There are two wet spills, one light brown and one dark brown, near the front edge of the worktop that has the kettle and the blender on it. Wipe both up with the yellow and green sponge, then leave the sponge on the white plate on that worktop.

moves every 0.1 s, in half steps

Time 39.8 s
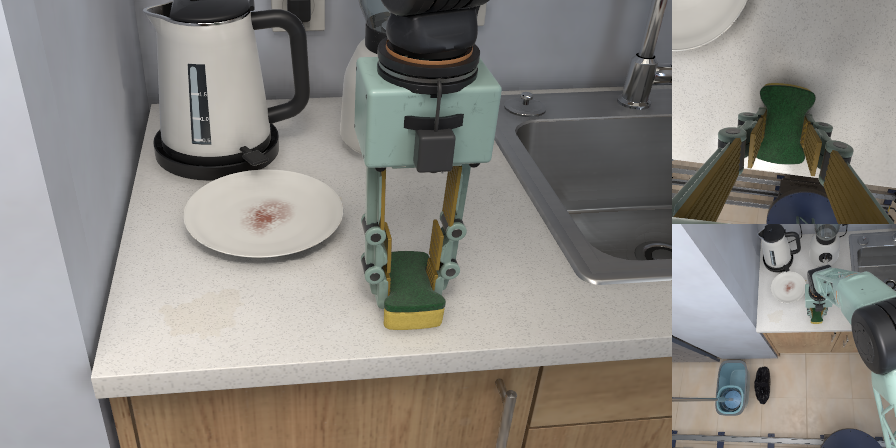C535 R519627405499600500599500512044e552459329

hold
hold
hold
hold
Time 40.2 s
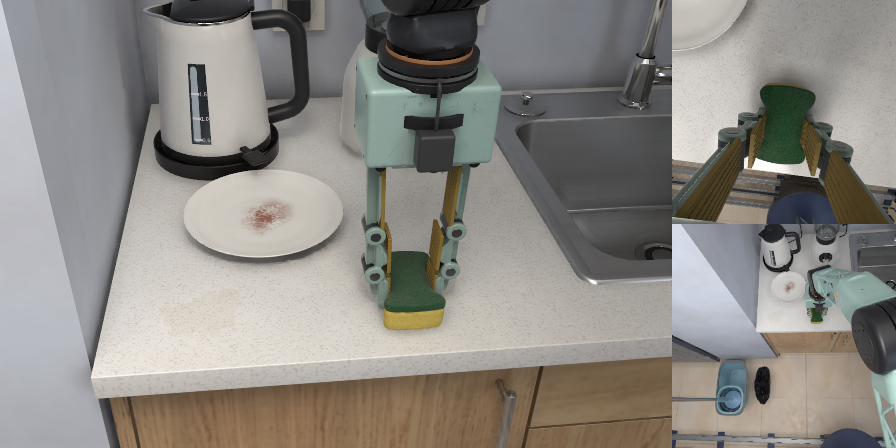C535 R519627405499600500599500512044e552459329

hold
hold
hold
hold
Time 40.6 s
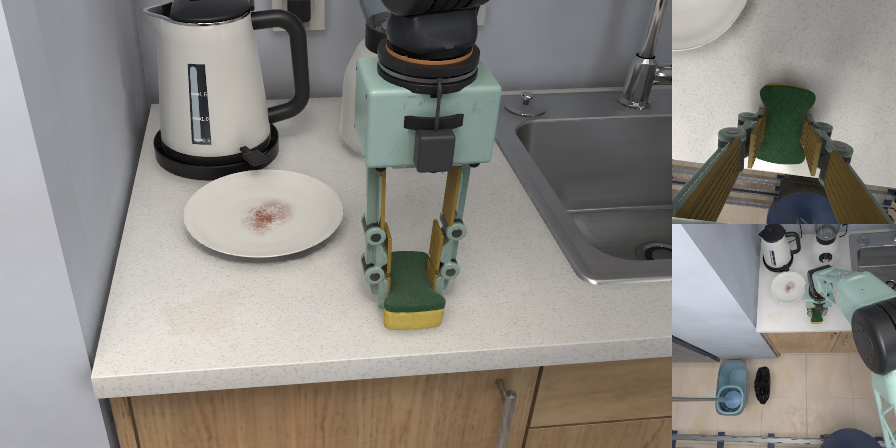C535 R519627405499600500599500512044e552459329

hold
hold
hold
hold
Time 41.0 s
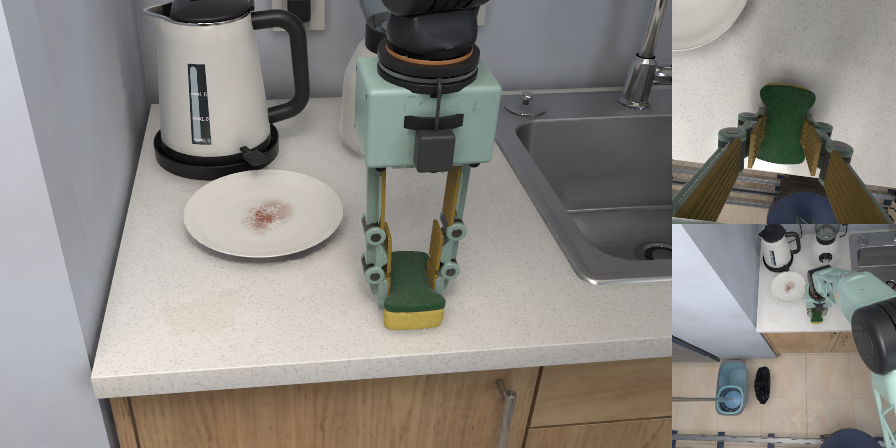C535 R519627405499600500599500512044e552459329

hold
hold
hold
hold
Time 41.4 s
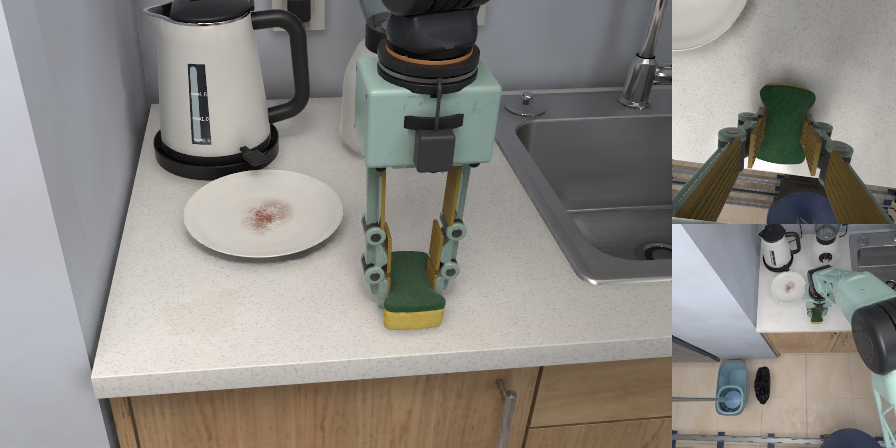C535 R519627405499600500599500512044e552459329

hold
hold
hold
hold
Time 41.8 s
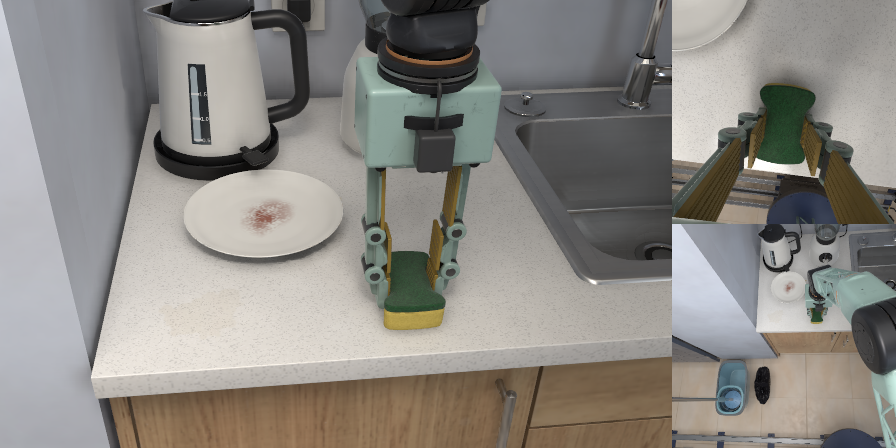C535 R519627405499600500599500512044e552459329

hold
hold
hold
hold
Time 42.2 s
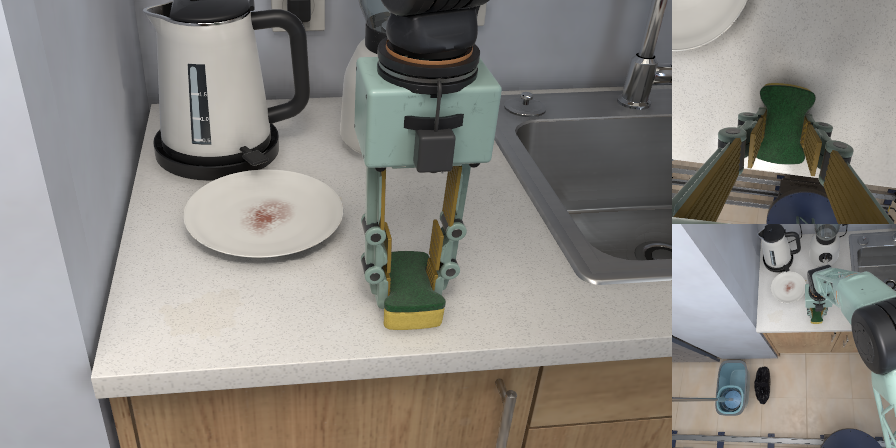C535 R519627405499600500599500512044e552459329

hold
hold
hold
hold
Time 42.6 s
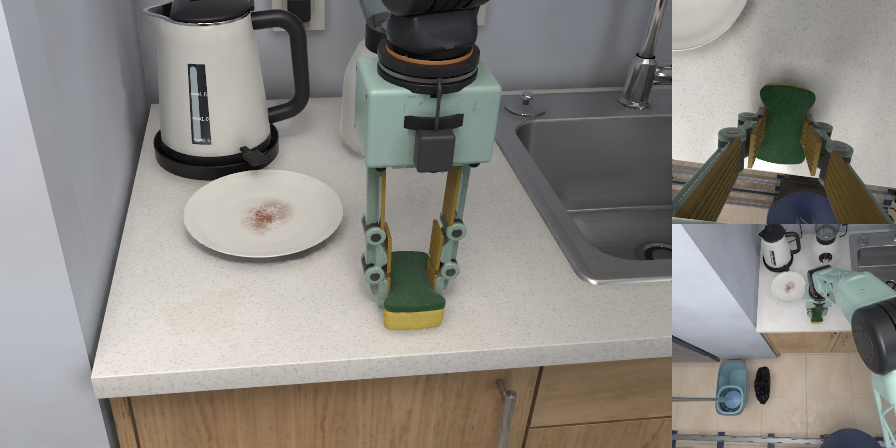C535 R519627405499600500599500512044e552459329

hold
hold
hold
hold
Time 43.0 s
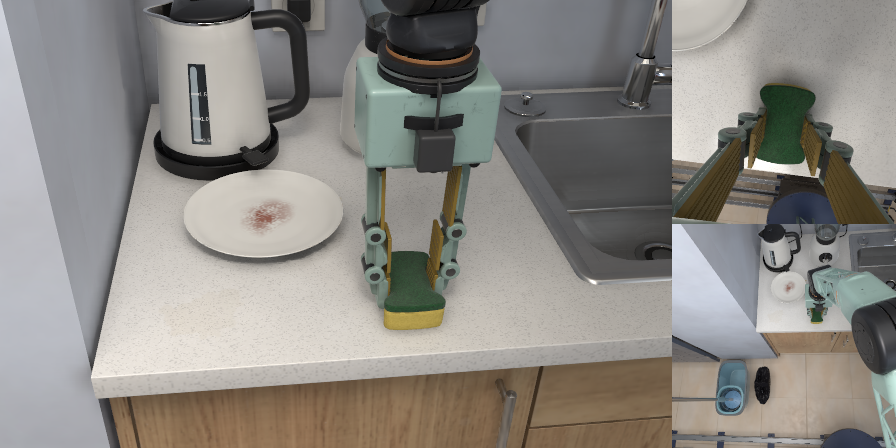C535 R519627405499600500599500512044e552459329

hold
hold
hold
R501500501
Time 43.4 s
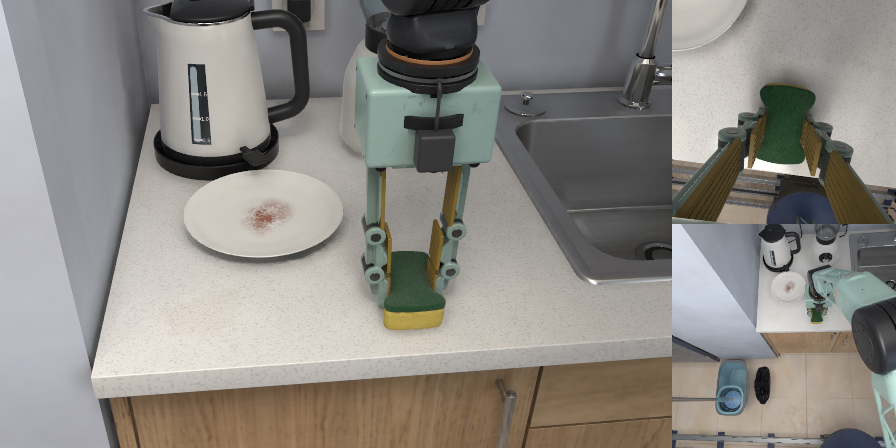C535 R519627405499600500599500512044e552459329

R501496501
R500488503
R497478503
R494468505
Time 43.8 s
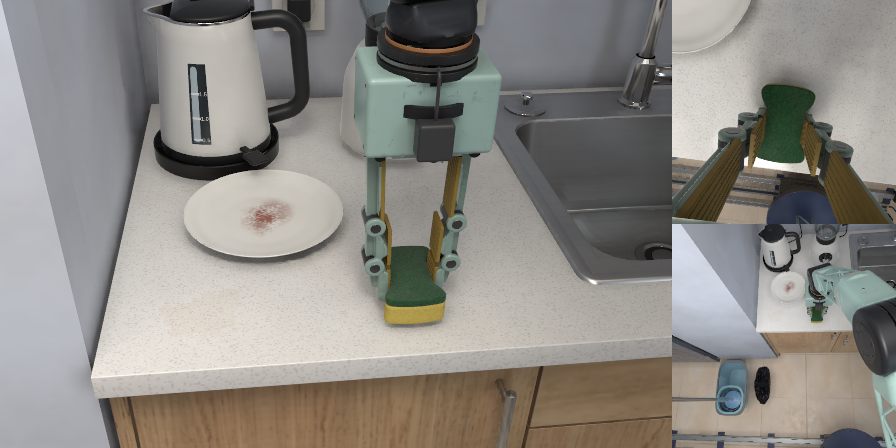C535 R519624405500600500599500512044e553458328

R490464509
R482462516
R476464519
R467466527
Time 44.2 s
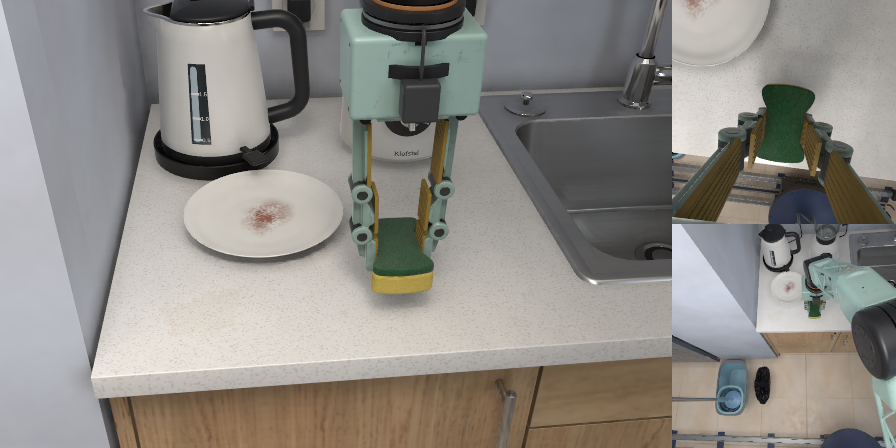C535 R515616409500600500599500512044e552456326

R461470532
R457474539
R455478543
R449484545
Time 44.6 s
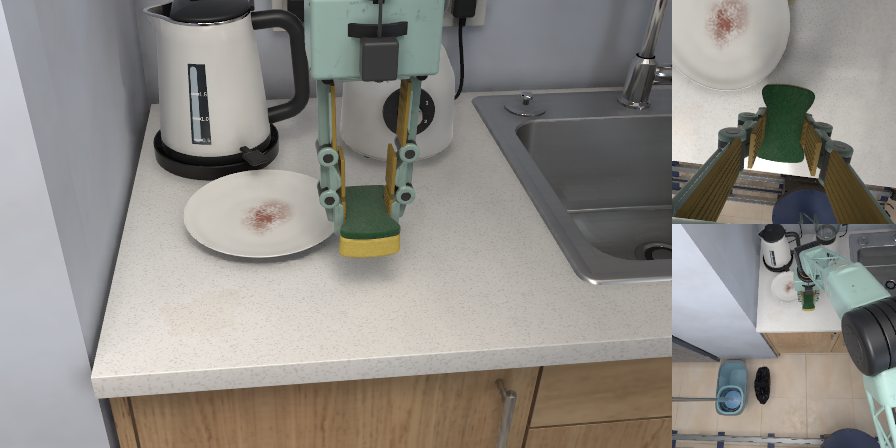C535 R506610417500600499599500512044e548460328

R447494545
R448500547
R452502546
R452504546
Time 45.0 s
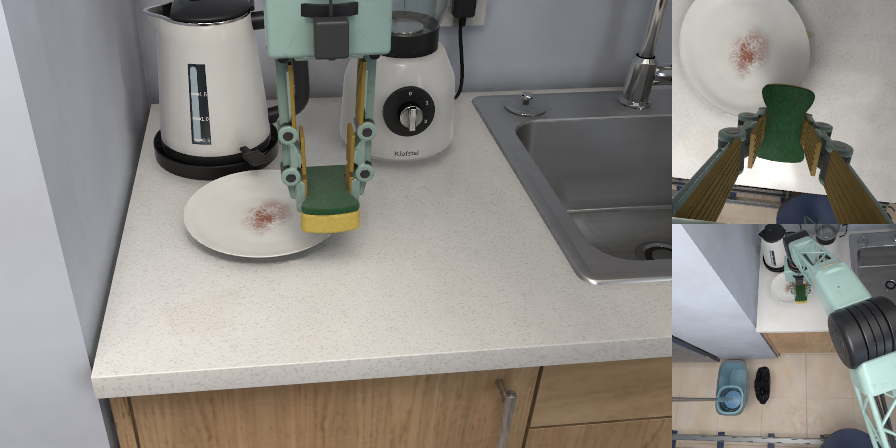C535 R496610426501600499599499512044e542472332

R451508544
R452514543
R454518541
R458520537
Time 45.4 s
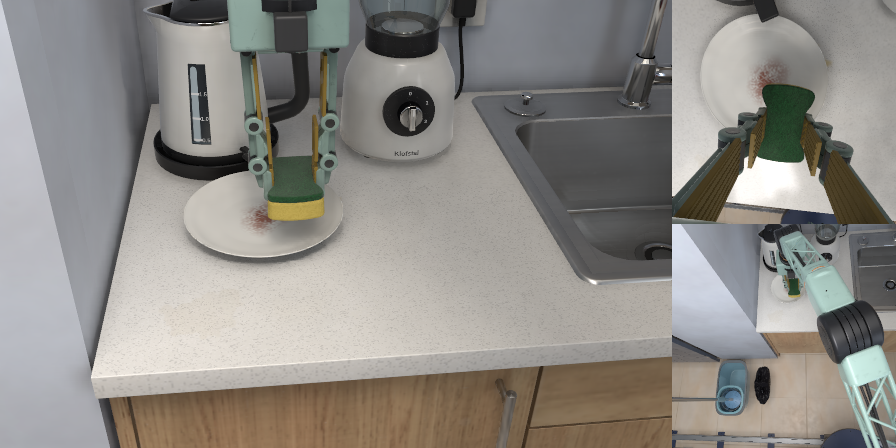C535 R486612435501600499599499512044e537486336

R464524535
R470526530
R475528526
R479526519
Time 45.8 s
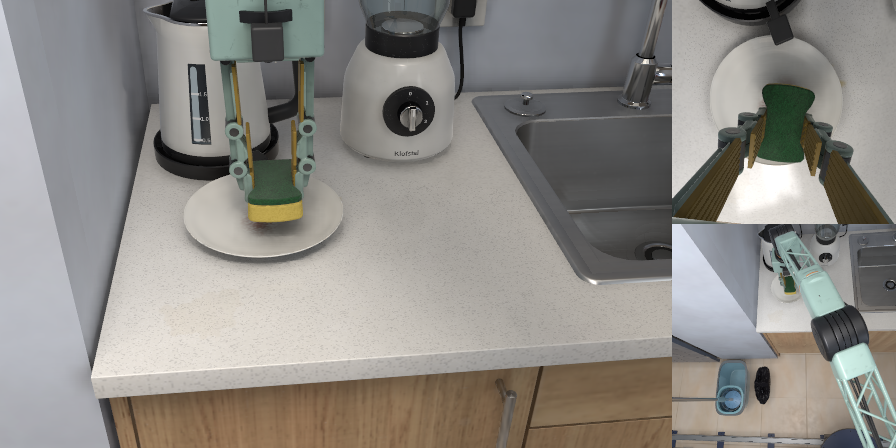C535 R480617441500600499599500512044e533501340

R482522513
R488516508
R494510505
hold
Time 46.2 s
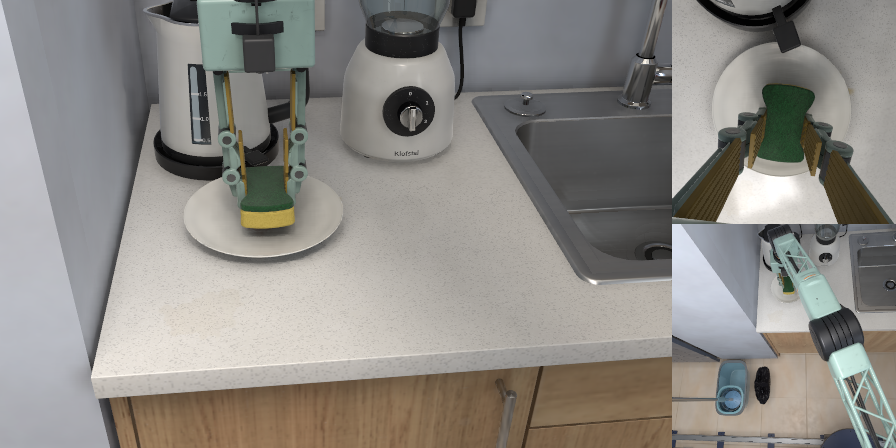C535 R478620442500600500599500512044e532508341

hold
hold
hold
hold
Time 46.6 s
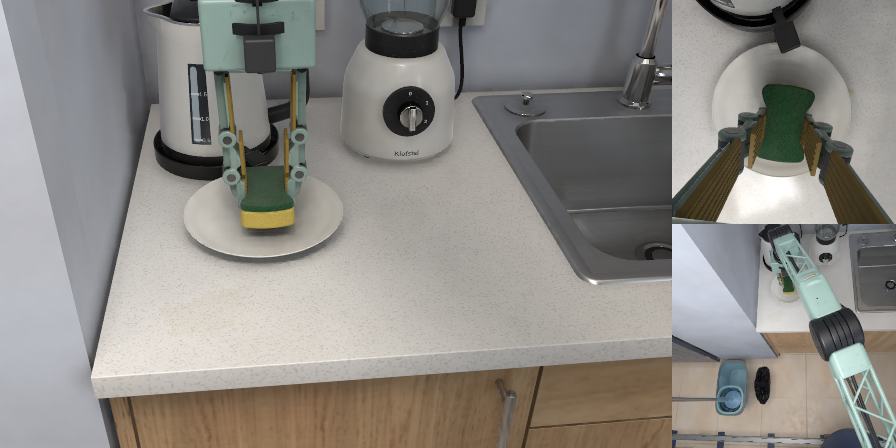C535 R478620442500600500599500512044e532507341

R499504499
R499506499
R499508499
R499506499
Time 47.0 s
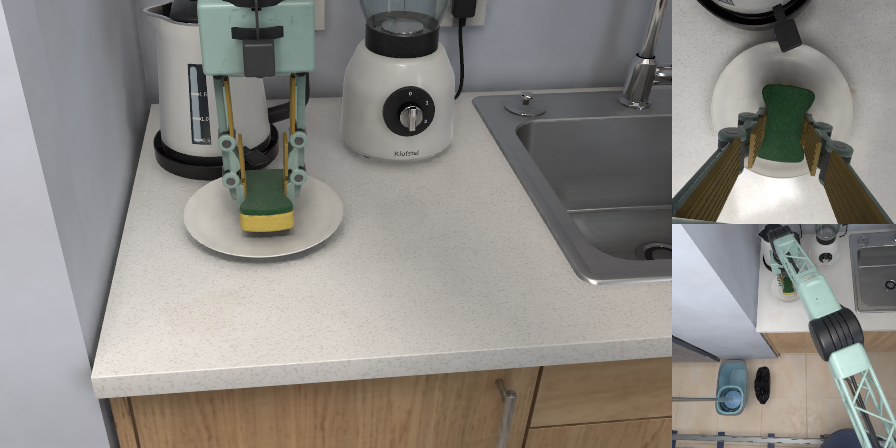C535 R478621442500600500599500512044e532508341

R500506500
R500508500
R500508500
R500508500
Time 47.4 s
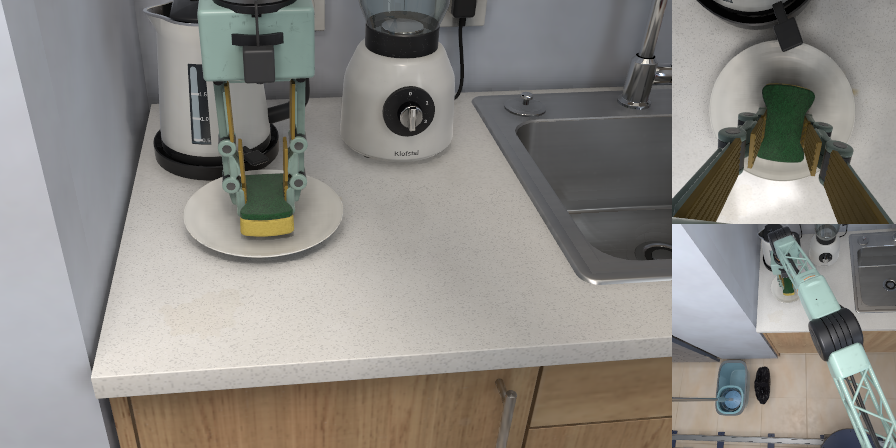C535 R478623442500600500599500512044e532509341

R500506500
R501506501
R501506501
R501508501
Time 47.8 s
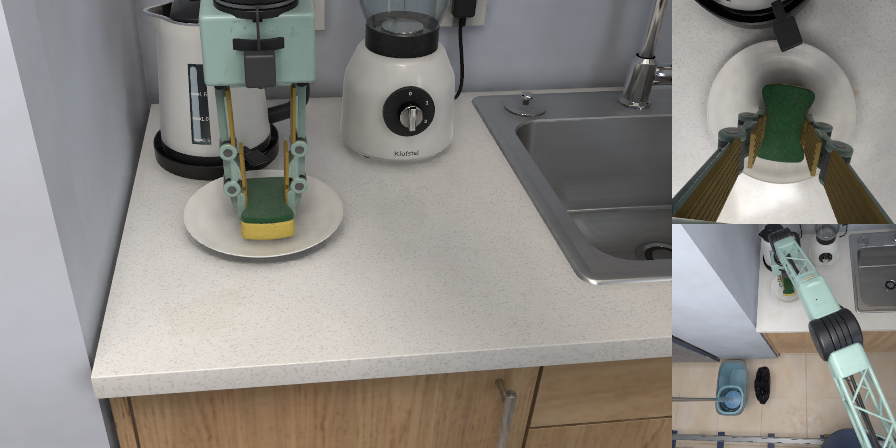C535 R478624442500600500599500512044e532510341

hold
R500506500
R500506500
R500508500
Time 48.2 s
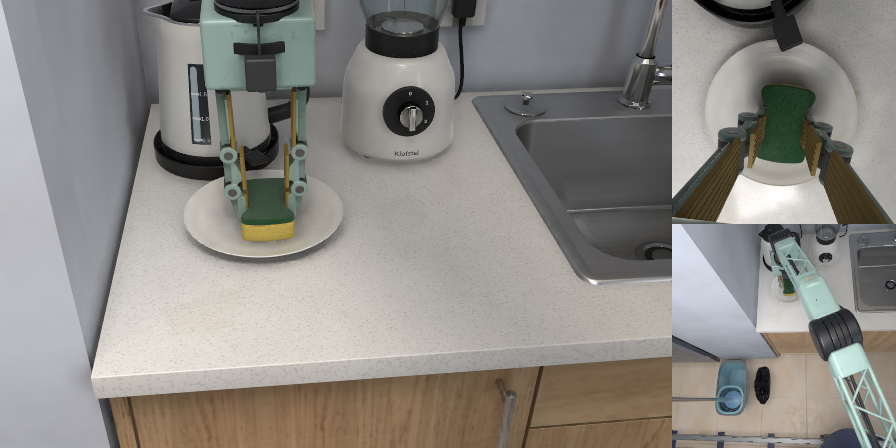C535 R478625442500600500599500512044e532510341

R500500500
hold
hold
hold
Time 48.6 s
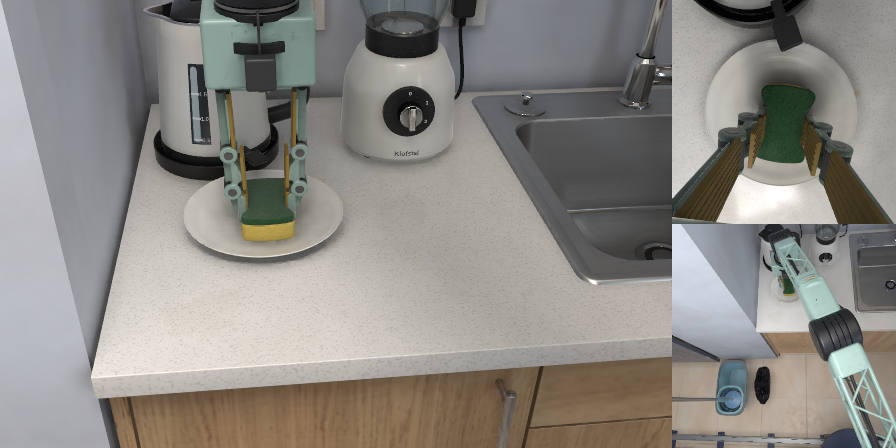C535 R478625442500600500599500512044e532510341

hold
hold
R500500500500500500540
R500500500500500500540
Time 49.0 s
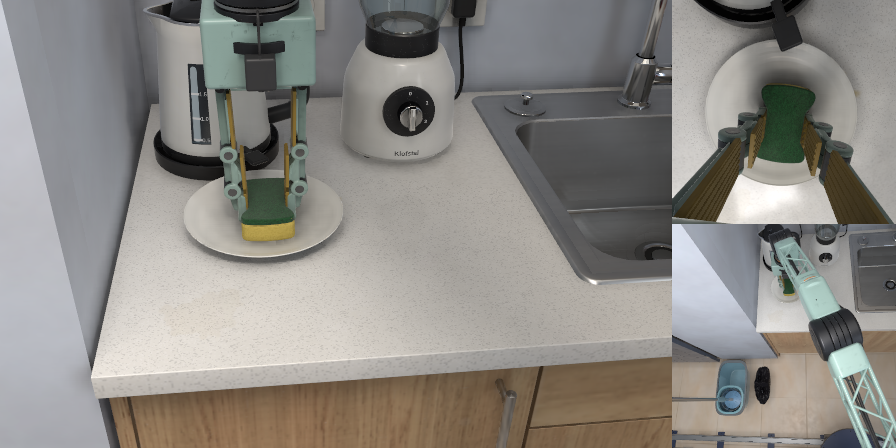C535 R478625442500600500599500512044e532510341

R500500500500500500540
R500500500500500500540
R500500500500500500534
hold
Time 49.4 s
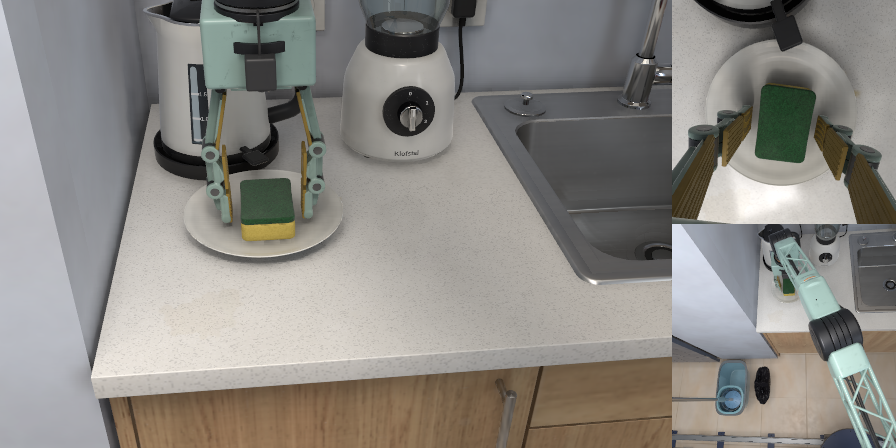C535 R478625442500600500599500512092e532510341

hold
hold
R500498500
R500494500
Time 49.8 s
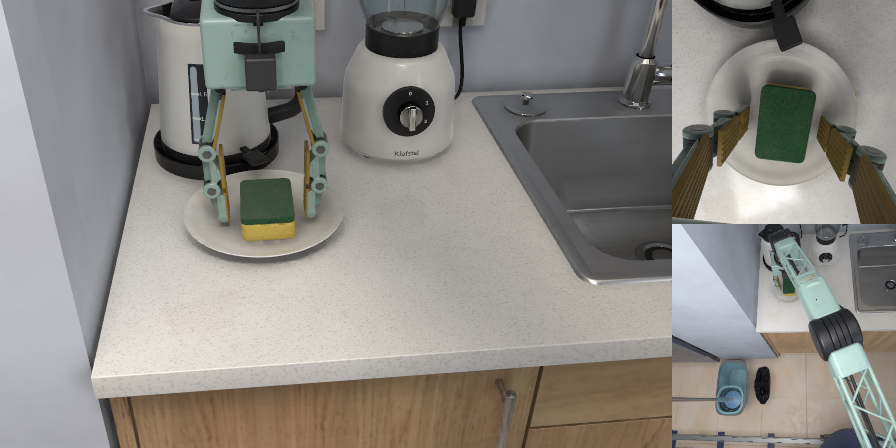C535 R478625442500600500599500512093e532510341

R501486499
R503474497
R502464496
R502452496
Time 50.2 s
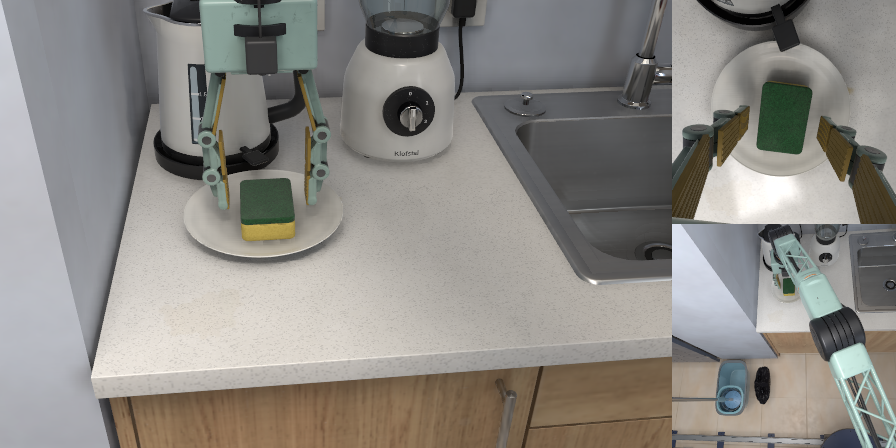C535 R478619442500600501599500512093e532506341

R502446493
R508436490
R514432485
R521426478
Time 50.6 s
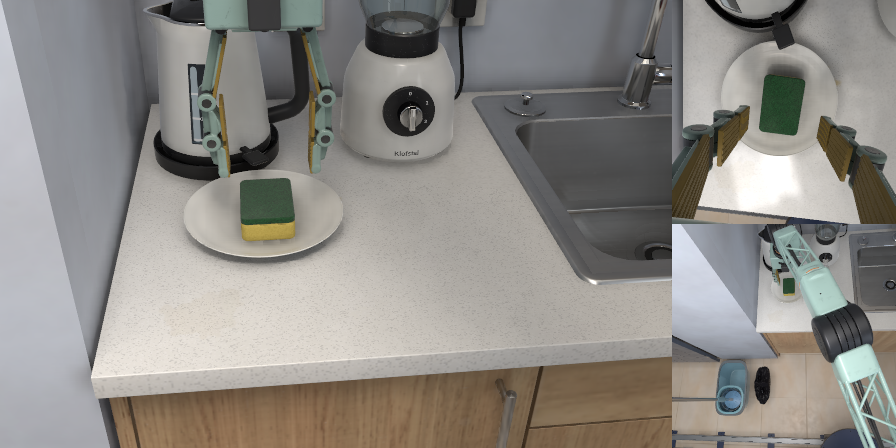C535 R480606439500600501599500512093e534495338

R529424469
R538428458
R548438449
R560448441
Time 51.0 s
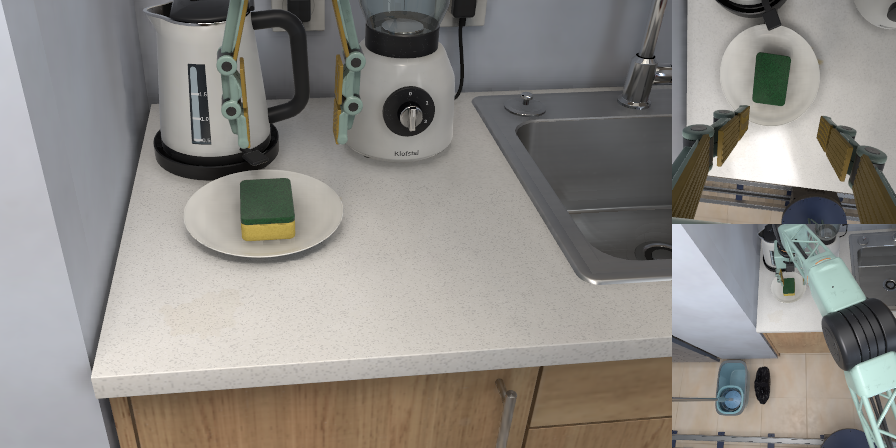C535 R489592430499600502599501512093e540472331

R567454440496500498540
R570464434496500498540
R570472432496500498540
R570478429496500498540
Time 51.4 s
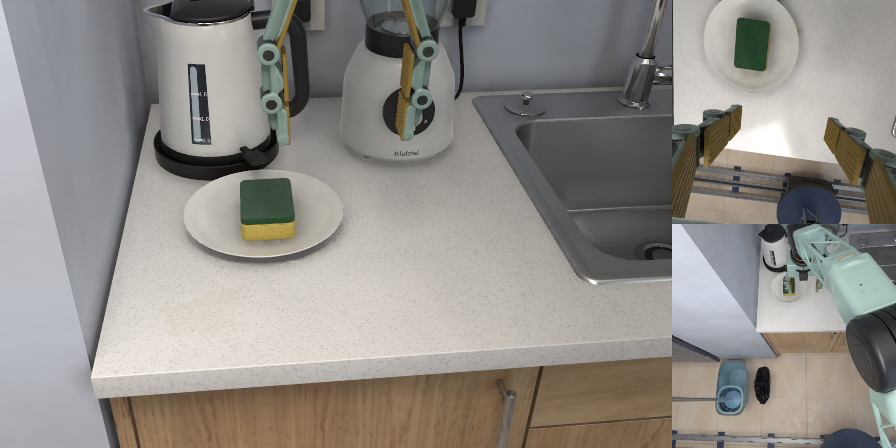C535 R503585416499600502599501512119e549450321

R569482436496500498540
R566490438496500496540
R561494440496500496540
R558498442
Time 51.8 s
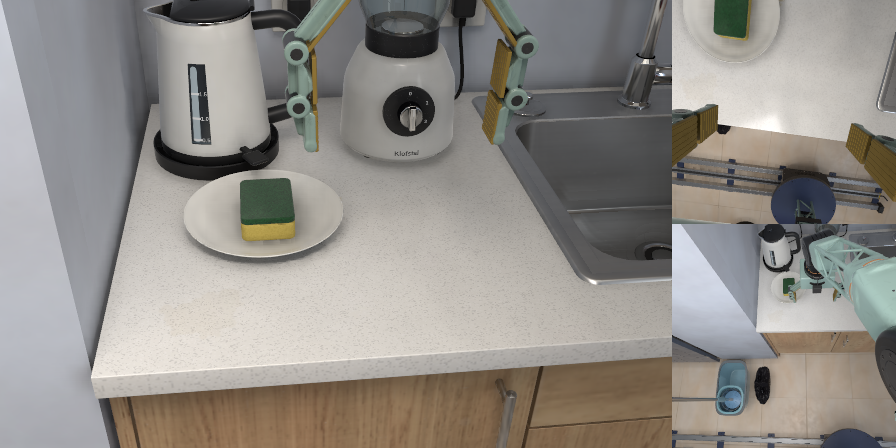C535 R516583403499600502599501512169e557436312

R558498448
R555500453
R547502460496500498500
R539500468
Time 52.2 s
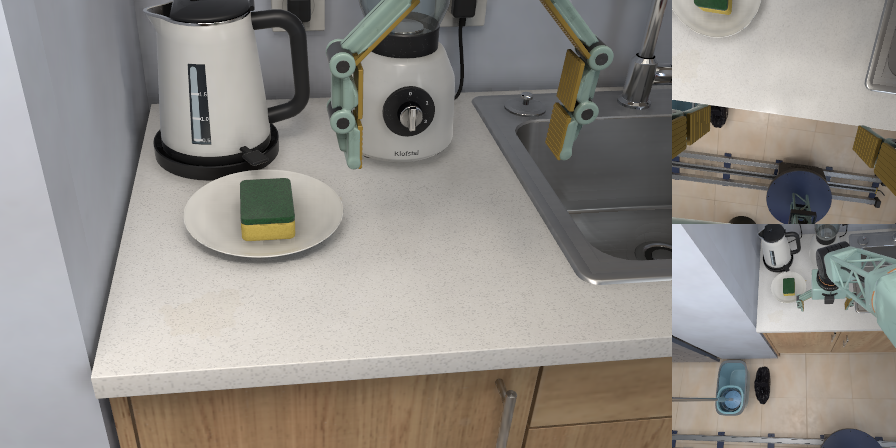C535 R527583393499600501599501512175e563428306

R530498476
R519500485
R512500492
R506500497
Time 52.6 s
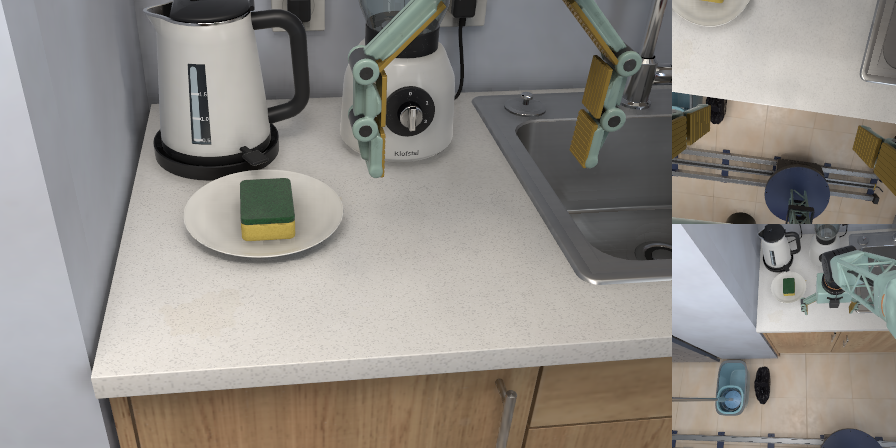C535 R531583390499600501599501512175e566425304

hold
hold
hold
hold
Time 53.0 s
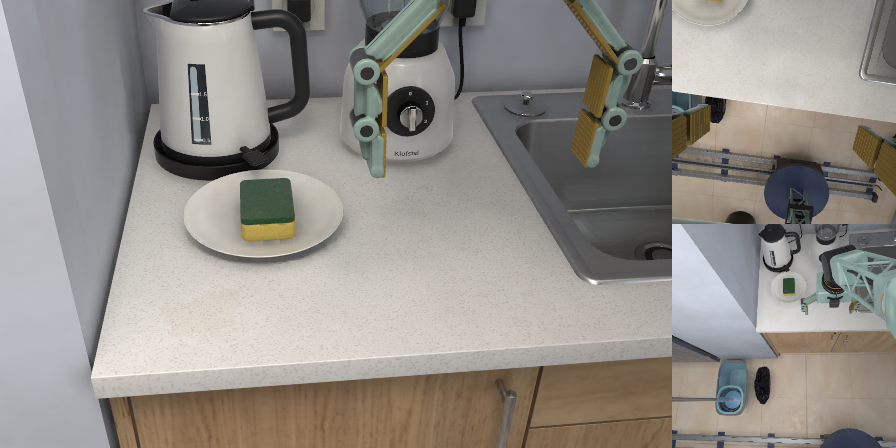C535 R531583390500600500599500512175e566425304

hold
hold
hold
hold
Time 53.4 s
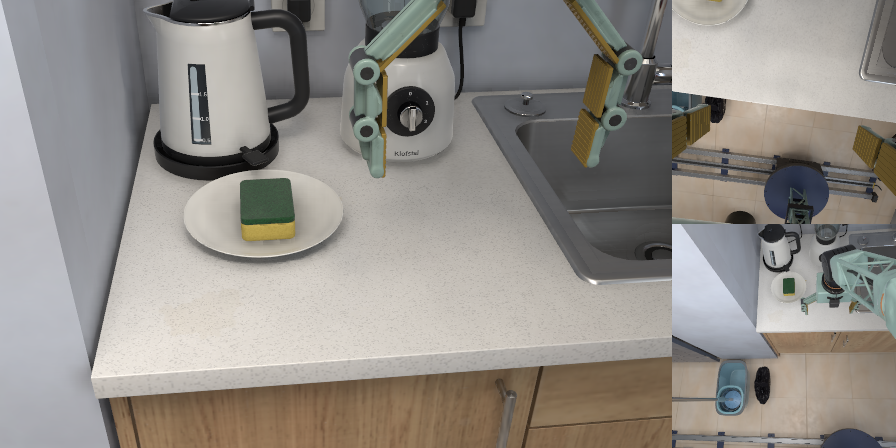C535 R531583390500600500599500512175e566425304

hold
hold
hold
hold
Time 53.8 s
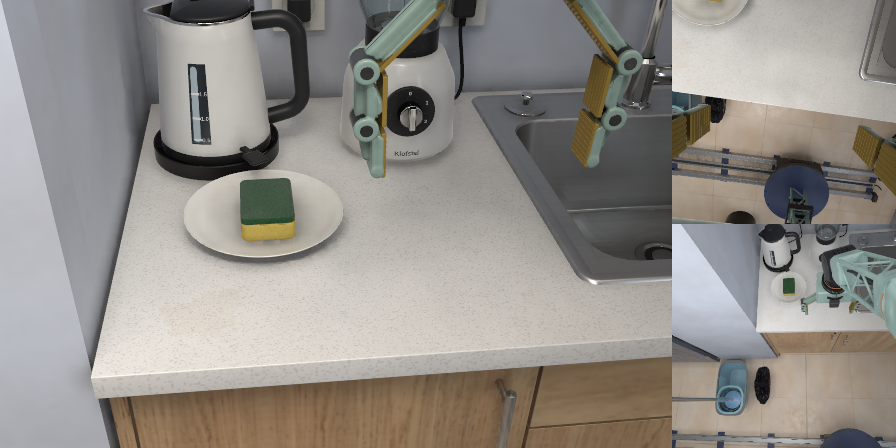C535 R531583390500600500599500512175e566425304

hold
hold
hold
hold
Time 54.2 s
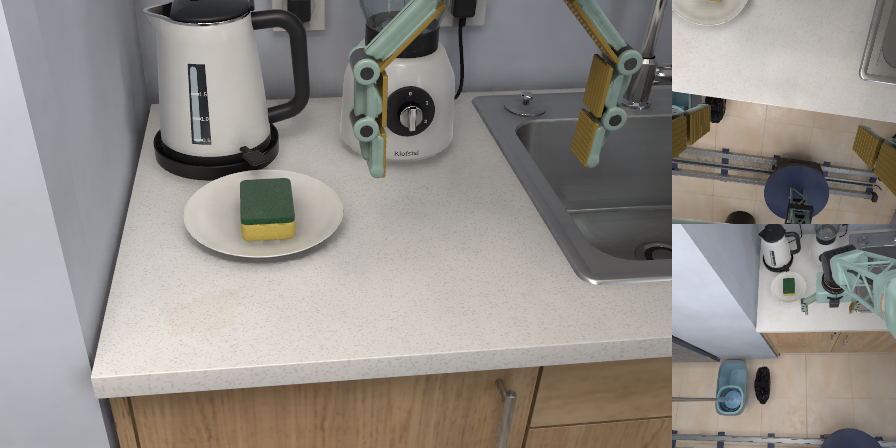C535 R531583390500600500599500512175e566425304

hold
hold
hold
hold
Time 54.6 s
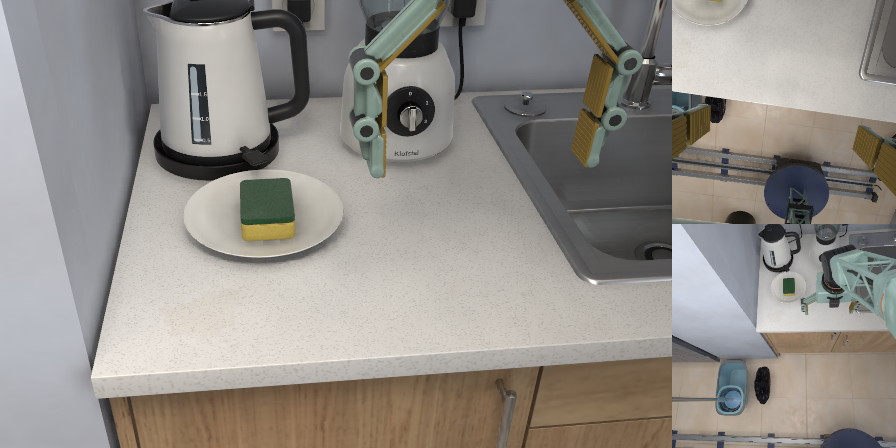C535 R531583390500600500599500512175e566425304

hold
hold
hold
hold
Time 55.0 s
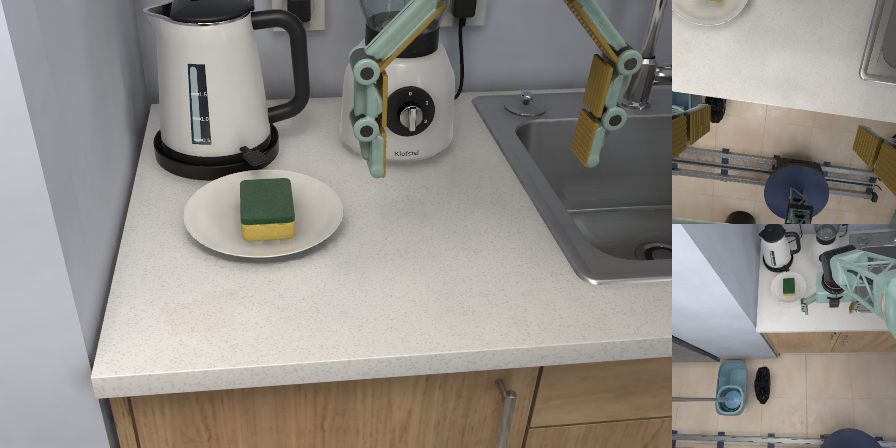C535 R531583390500600500599500512175e566425304

hold
hold
hold
hold
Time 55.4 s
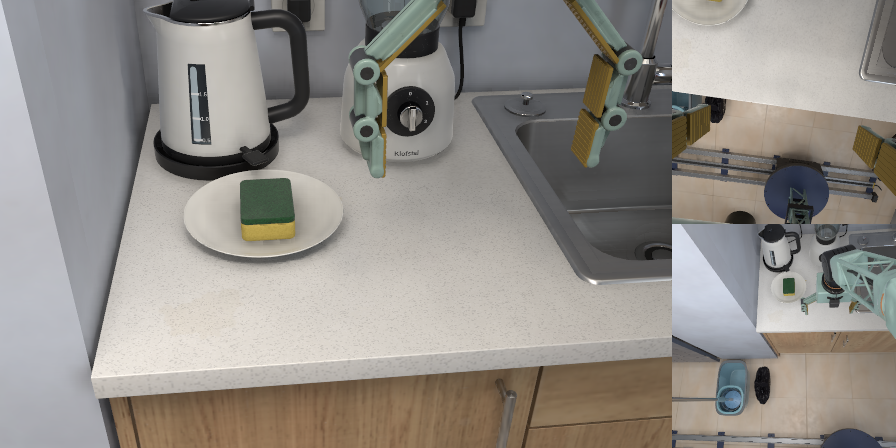C535 R531583390500600500599500512175e566425304

hold
hold
hold
hold
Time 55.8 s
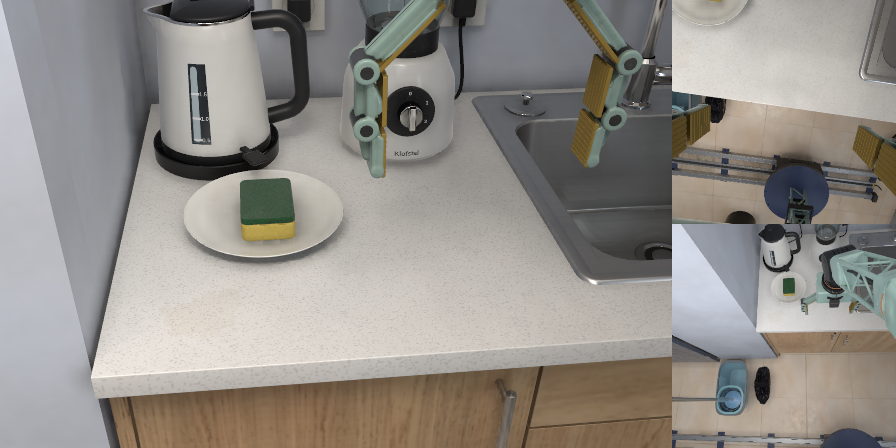C535 R531583390500600500599500512175e566425304

hold
hold
hold
hold
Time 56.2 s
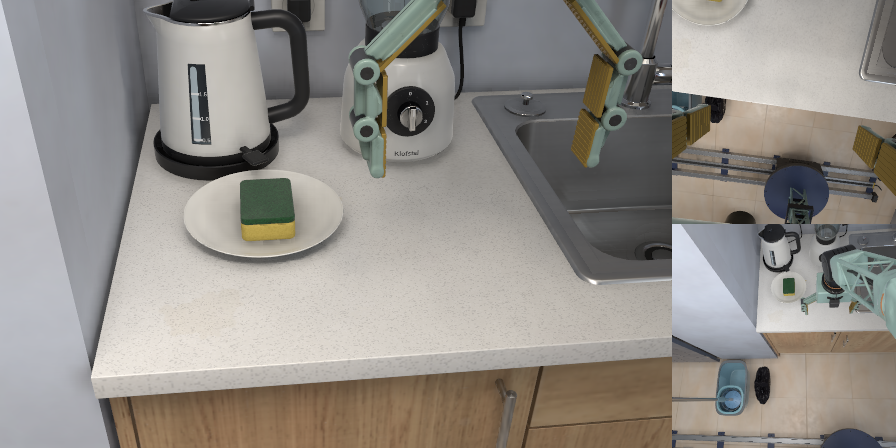C535 R531583390500600500599500512175e566425304

hold
hold
hold
hold
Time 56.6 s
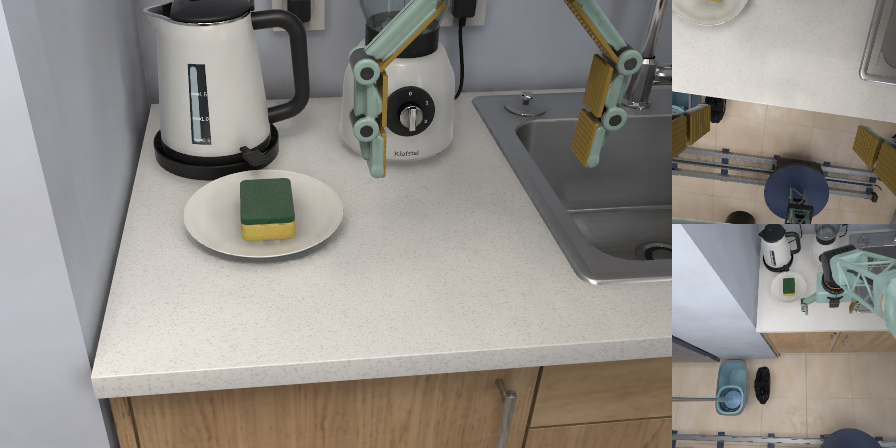C535 R531583390500600500599500512175e566425304

hold
hold
hold
hold
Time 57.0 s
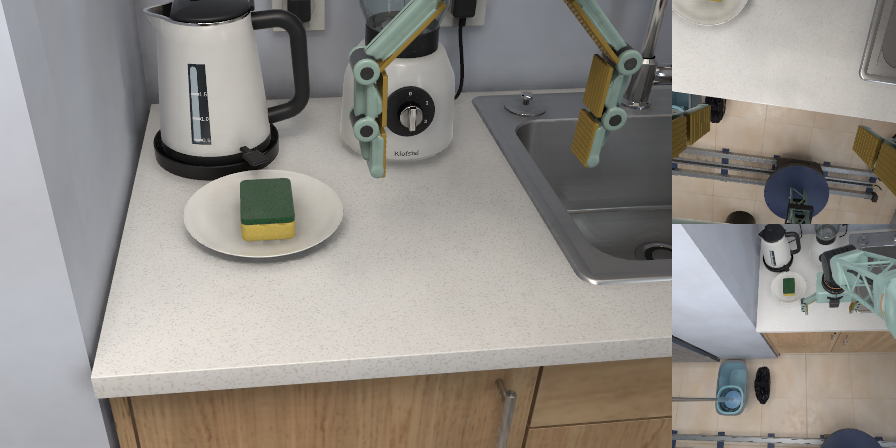C535 R531583390500600500599500512175e566425304

hold
hold
hold
hold
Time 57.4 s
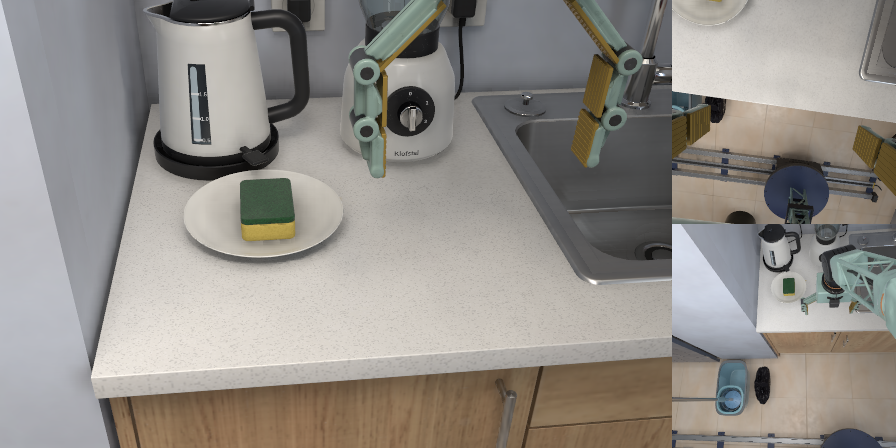C535 R531583390500600500599500512175e566425304

hold
hold
hold
hold
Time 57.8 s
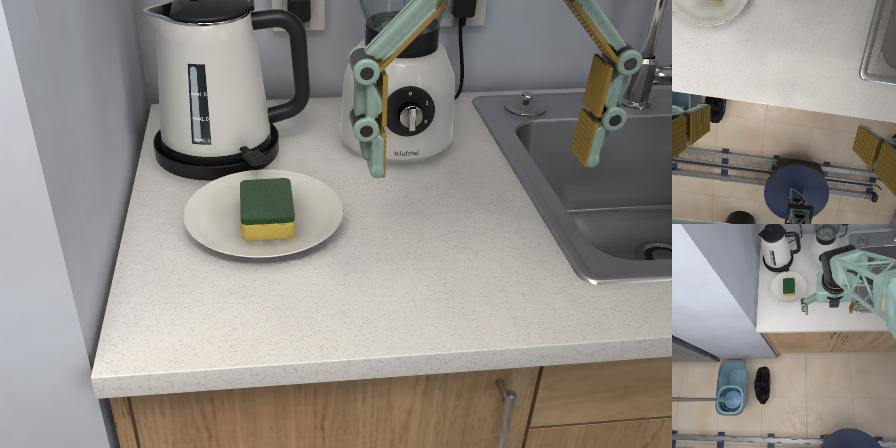C535 R531583390500600500599500512175e566425304

hold
hold
hold
hold
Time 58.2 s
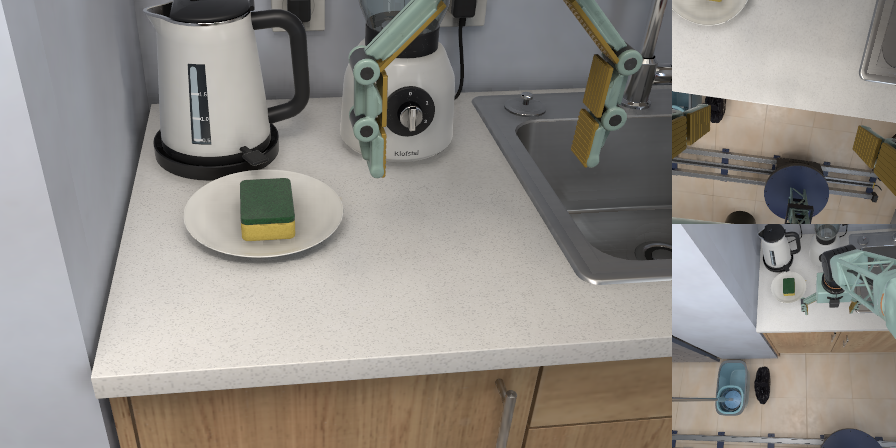C535 R531583390500600500599500512175e566425304

hold
hold
hold
hold
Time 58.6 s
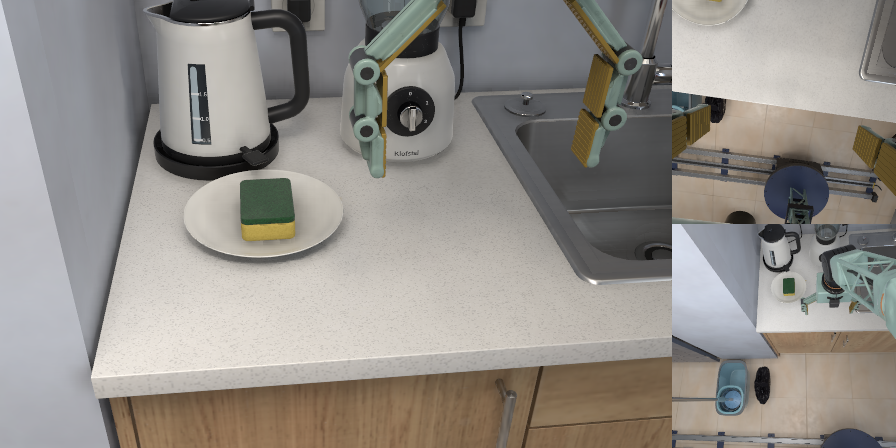C535 R531583390500600500599500512175e566425304

hold
hold
hold
hold
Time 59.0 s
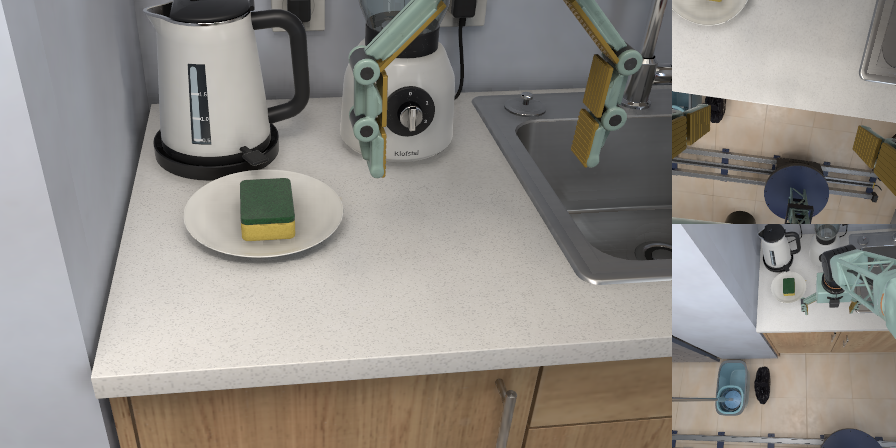C535 R531583390500600500599500512175e566425304

hold
hold
hold
hold
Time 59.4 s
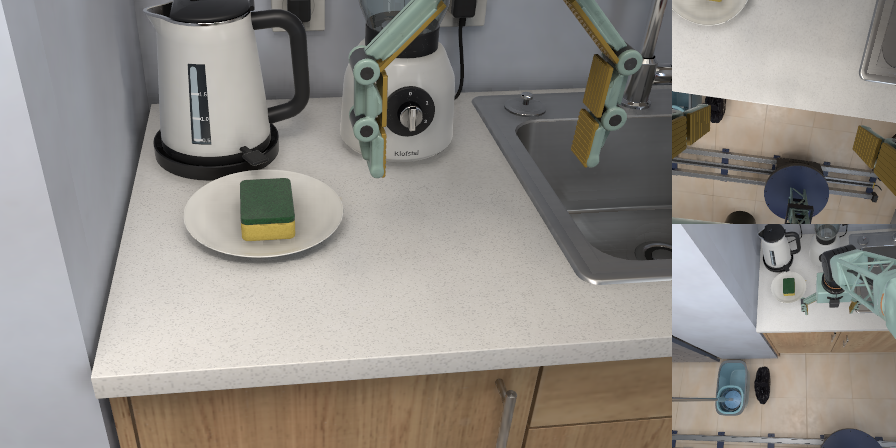C535 R531583390500600500599500512175e566425304

hold
hold
hold
hold
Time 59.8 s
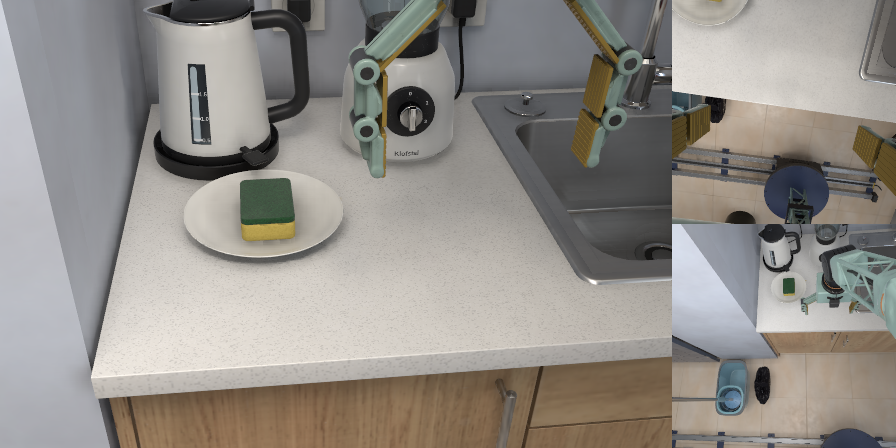C535 R531583390500600500599500512175e566425304

hold
hold
hold
hold
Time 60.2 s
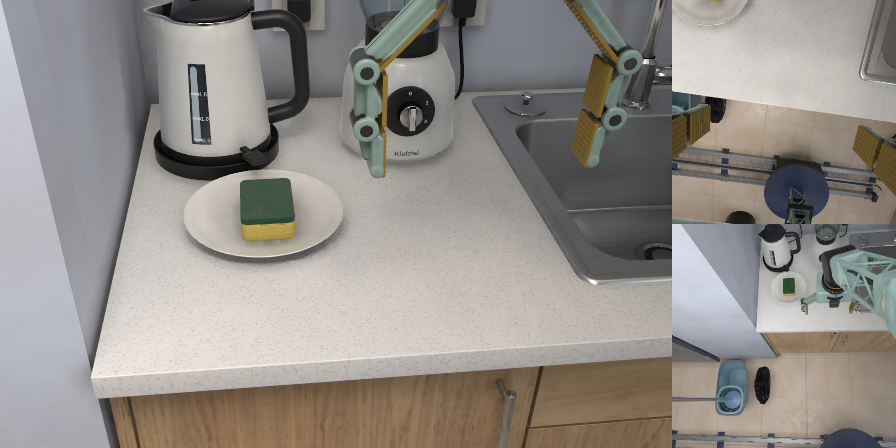C535 R531583390500600500599500512175e566425304

hold
hold
hold
hold
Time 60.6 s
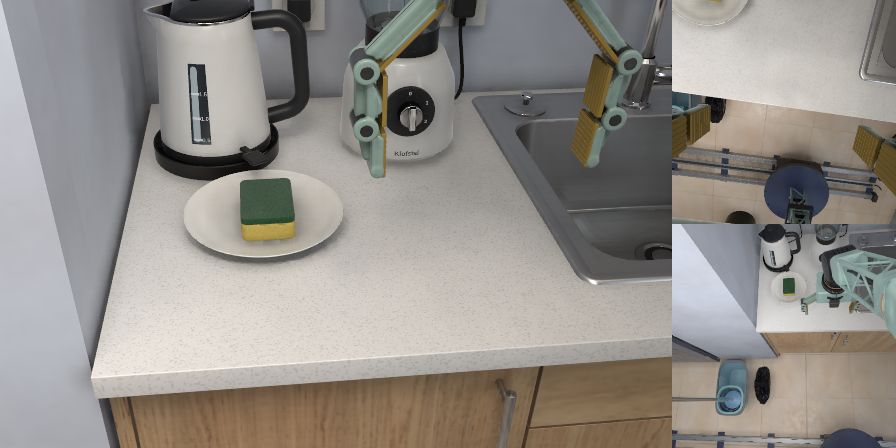C535 R531583390500600500599500512175e566425304

hold
hold
hold
hold
